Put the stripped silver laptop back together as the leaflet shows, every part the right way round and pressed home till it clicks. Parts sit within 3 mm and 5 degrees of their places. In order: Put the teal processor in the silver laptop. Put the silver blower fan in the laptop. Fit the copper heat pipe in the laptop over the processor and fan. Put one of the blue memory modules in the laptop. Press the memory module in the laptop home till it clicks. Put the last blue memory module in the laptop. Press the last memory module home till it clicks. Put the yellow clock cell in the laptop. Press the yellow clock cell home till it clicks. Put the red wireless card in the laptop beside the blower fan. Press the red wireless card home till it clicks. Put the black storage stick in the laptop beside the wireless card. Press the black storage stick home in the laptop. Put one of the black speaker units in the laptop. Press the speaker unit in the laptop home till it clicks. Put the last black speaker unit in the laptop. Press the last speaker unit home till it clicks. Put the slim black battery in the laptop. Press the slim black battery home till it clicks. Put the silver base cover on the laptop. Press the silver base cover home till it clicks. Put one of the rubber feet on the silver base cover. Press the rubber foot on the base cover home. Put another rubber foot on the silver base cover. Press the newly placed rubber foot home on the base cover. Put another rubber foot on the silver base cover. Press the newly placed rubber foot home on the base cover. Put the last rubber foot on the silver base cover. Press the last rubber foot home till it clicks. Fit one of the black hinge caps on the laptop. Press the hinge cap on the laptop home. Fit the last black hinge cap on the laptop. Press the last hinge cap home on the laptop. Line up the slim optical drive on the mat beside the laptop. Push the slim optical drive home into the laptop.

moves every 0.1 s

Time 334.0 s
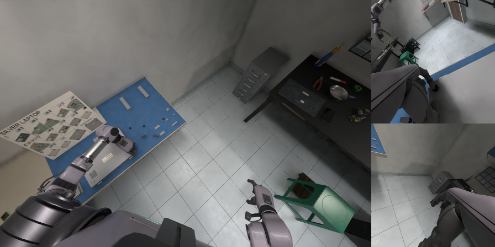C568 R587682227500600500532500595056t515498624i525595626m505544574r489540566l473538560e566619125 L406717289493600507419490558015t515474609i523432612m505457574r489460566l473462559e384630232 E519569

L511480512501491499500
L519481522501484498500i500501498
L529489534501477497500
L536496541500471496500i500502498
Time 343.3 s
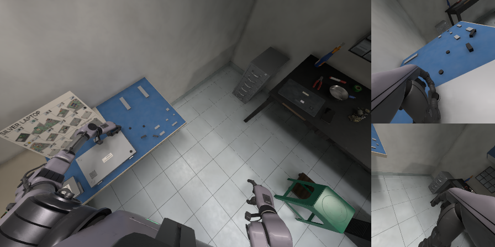C568 R587682227500600500532500595056t515498624i525595626m505544574r489540566l473538560e566619125 L376719320500600500442500419005t515470608i522444610m505455563r488458556l472460551e376621240 E519569

Lt500502500i500499500
Lt500502500i500498500
Lt500506500i501495500
Lt500506500i501494500
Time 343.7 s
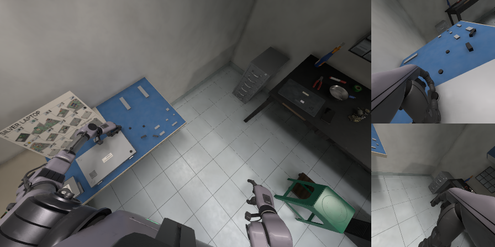C568 R587682227500600500532500595056t515498624i525595626m505544574r489540566l473538560e566618125 L376720320500600500442500419010t515473608i522441609m505455563r488458556l472460551e377622240 E519569

Lt500504500
Lt500499500i500497500m500501502r500501502l500501502
Lt500496500m500501506r500501505l500501504
Lt500496500m500500506r500502506l500501504
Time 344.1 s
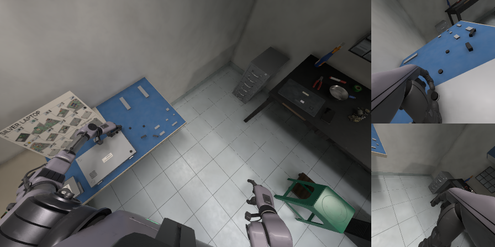C568 R587682227500600500532500595056t515498624i525595626m505544574r489540566l473538560e566618125 L376720320500600500442500419014t515476608i522436609m505456565r488459557l473461552e377622240 E519569

L500499500m500500506r500501506l500501505
L500498500m500500505r500500505l500501504
L500495500t500499500r500500503l500501503
L500491500m500500502r500500502l500500502
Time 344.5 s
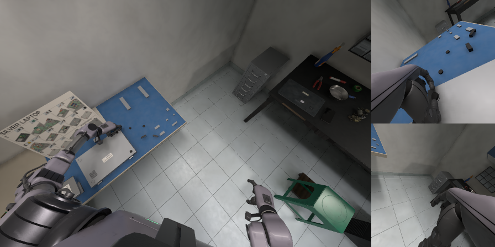C568 R587682227500600500532500595056t515498624i525595626m505544574r489540566l473538560e566618125 L376719320500600500442500419011t515472608i522436609m505456573r489460565l473462558e376621240 E519569

L500491500
hold
hold
hold
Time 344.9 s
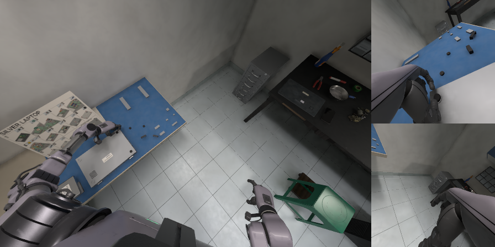C568 R587682227500600500532500595056t515498624i525595626m505544574r489540566l473538560e566618125 L376717320500600500442500419011t515472608i522436609m505456574r489460566l473462559e374619239 E519569

hold
L494499495497500504500
L490499489494500507500
L491502490495500506500
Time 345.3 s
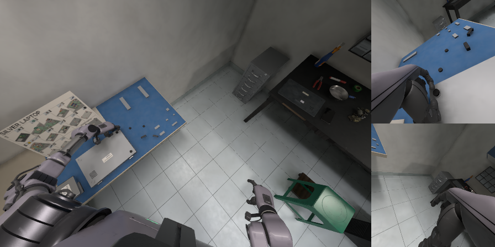C568 R587682227500600500532500595056t515498624i525595626m505544574r489540566l473538560e566618125 L374716318495600496442494419011t515472608i522436609m505456574r489460566l473462559e373618238 E519569

L496507495497500503500
L499508499
L500507500
L499505499i500499501
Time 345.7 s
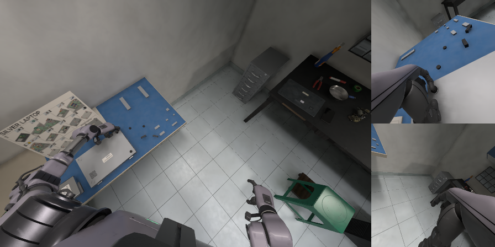C568 R587682227500600500532500595056t515498624i525595626m505544574r489540566l473538560e566619125 L373719317493600494442491419010t515472608i522437607m505456574r489460566l473462559e375620238 E519569

Li500498503
L499504498
Li500497504
L499502498t500502500i500494504
L498491498t500503500i501492504
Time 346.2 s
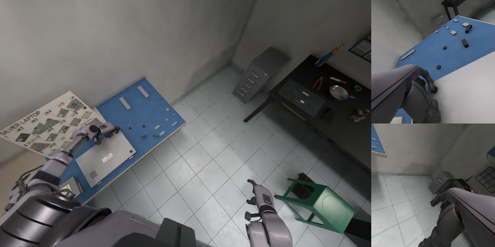C568 R587682227500600500532500595056t515498624i525595626m505544574r489540566l473538560e566619125 L373718317493600494442491419011t515473608i522436609m505456574r489460566l473462559e375620238 E519569

L498479498i501491504
L499471500i500496501
L500472500i500501499
L501482500i500503498
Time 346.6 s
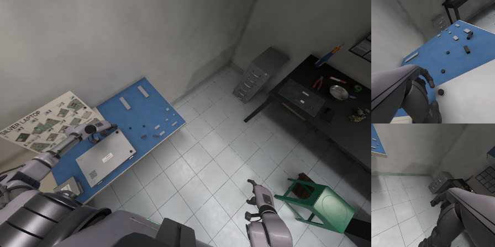C568 R587682227500600500532500595056t515498624i525595626m505544574r489540566l473538560e566618125 L372708316492599494442490419016t515475608i523430611m505456574r489460566l473462559e367609237 E519569

hold
L501499500
hold
B500500501
